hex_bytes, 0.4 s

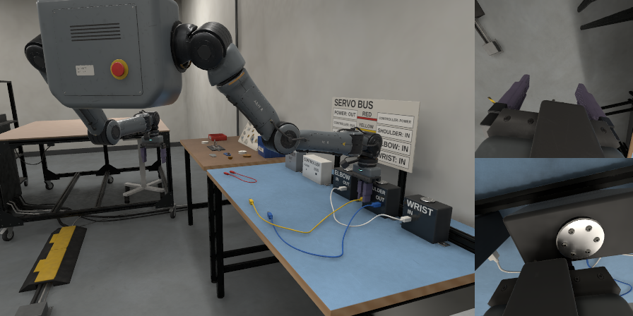R 463 412 1099, -1 100 0, 31 0 -95, 15. L -423 362 1536, 0 100 0, 98 0 -21, 94. Base. Camera 1263, 0 23 97, 100 1 0

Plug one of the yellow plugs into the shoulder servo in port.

7F18047E77EE7FB801B6A800800800800800800000800800800
